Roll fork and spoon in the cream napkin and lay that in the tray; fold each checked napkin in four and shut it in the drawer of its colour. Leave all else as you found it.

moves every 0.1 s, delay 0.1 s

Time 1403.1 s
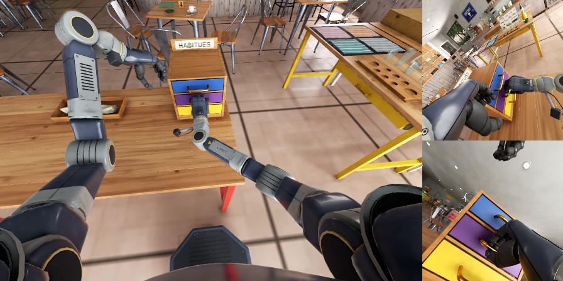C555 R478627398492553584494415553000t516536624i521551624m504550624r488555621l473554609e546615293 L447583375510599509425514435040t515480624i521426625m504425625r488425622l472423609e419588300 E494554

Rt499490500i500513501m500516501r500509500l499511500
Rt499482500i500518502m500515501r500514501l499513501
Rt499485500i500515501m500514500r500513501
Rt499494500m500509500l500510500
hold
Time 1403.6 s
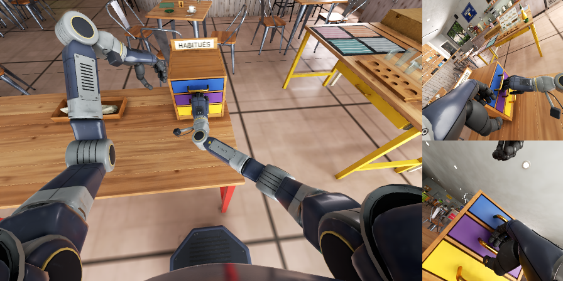C555 R478627398491553584494415553035t515519624i521570625m504568624r488571622l473569610e546615293 L447583375510599509425514435040t515480624i521426625m504425625r488425622l472423609e419588300 E494554

Ri500501500
Rt500501500l500502500
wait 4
R500499498
hold
hold
hold
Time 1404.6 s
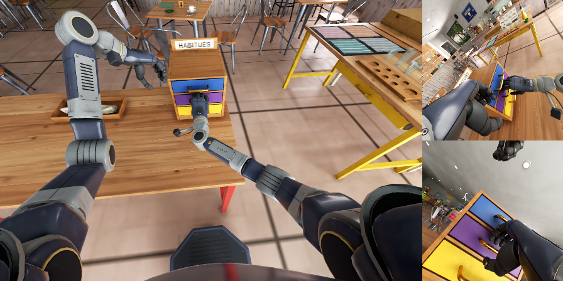C555 R478627398491553584494415553036t515521624i521572625m504572625r488572622l473575609e546615293 L447583375510599509425514435040t515480624i521426625m504425625r488425622l472423609e419588300 E494554

R501497496 L499501495501498499500t500502500i500499500m500499500r500499500l500499500
R501494493 L497503491503496498500t500503500i500497500m500497500r500497500l500497500
R501493490 L495504487504494498500
R502492488 L495505485504493498500t500503500i500497500m500497500r500497500l500497500
R502489486m500502501 L494506484505492497500
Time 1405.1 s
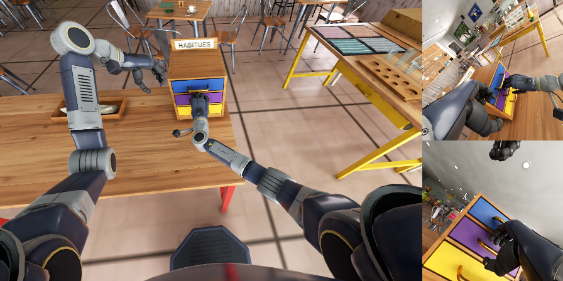C555 R478625394491553584494415553035t515521624i521572625m504570625r488572622l473575609e548617290 L445585370512598515432520430046t515483624i521423625m504422625r488422622l472420609e418595294 E494554

R503489486m500503501 L494507483505491497500t500503500i500498500m500498500r500497500l500498500
R502492485 L493508483505490497500i500498500r500498500
R502492485t500498500i500503500m500503500r500503500l500502500 L494508482506491497500t500503500i500497500m500497500r500497500l500497500
R504491483 L493508481506490497500m500498500
R507490481499500500500t500496500i500505500m500504499r500505500l500504500 L493509481506490497500t500503500i500497500m500497500r500498500l500497500
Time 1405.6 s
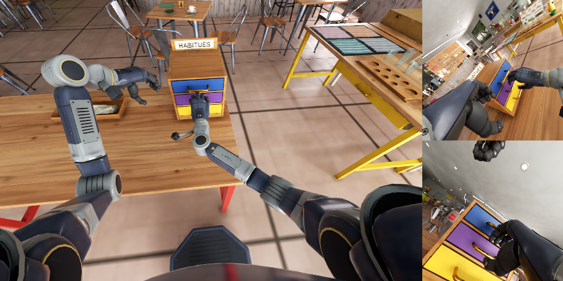C555 R479620387491553584494415553040t515520624i521574625m504575625r488575622l473576609e551621284 L441589362514595529447532422053t514487624i521419625m504419625r488419622l472416609e420610282 E494554

R512489478497500500500m500503500 L493509481506490496500
R516488476495500500500t500496500i500504500m500503500r500504500l500504500e510509480 L492509480506490496500t501503500i500498500m500497500r500497500l501498500
R520487475494500499500t500496500m500503500r500503500l500503500 L493508480506490497500m500498500r500498500
R522487473494500499500t500496500i500504500m500504500r500504500l500504500 L494508481506490497500t500503500i500497500m500498500r500497500l500498500
R524487472494500499500t500496500i500504500m500504500l500504500 L494508482506490497500i500498500
